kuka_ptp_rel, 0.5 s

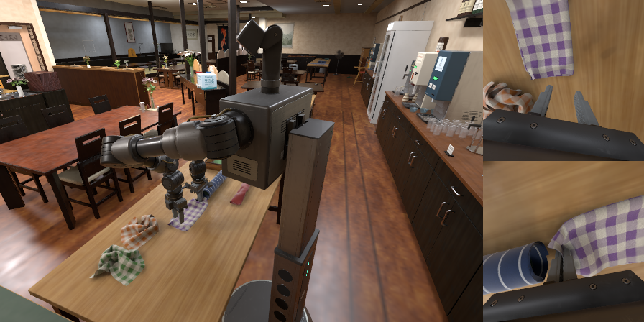R joints 69 1 -121 66 -53 -7 -31, 490 -69 20, 0 0 -100, -18 98 0, 2. L joints 77 20 -123 104 -56 -20 72, 409 167 87, 0 0 -100, -99 17 0, 42. Torso joints 910. Base. Camera -329 749 841, 49 -75 -45, -83 -55 0

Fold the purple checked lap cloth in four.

R: PTP_REL {A1 -0.04, A2 -0.92, A3 -0.10, A4 -1.16, A5 -0.17, A6 0.75, A7 -0.75}
R: GRIP(5.3)
L: PTP_REL {A1 0.02, A2 0.60, A3 -0.01, A4 0.52, A5 -0.04, A6 -0.22, A7 0.38}
